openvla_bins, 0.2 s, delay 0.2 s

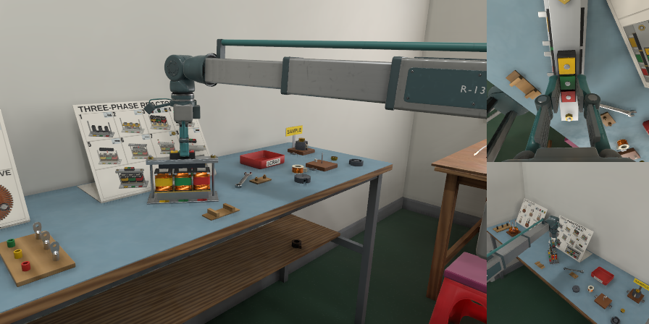R -170 -35 1031, -1 96 26, -15 -26 95, 21. Base. Camera 384, 1 -97 -26

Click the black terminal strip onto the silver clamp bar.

128 128 128 129 128 127 96 128 128 128
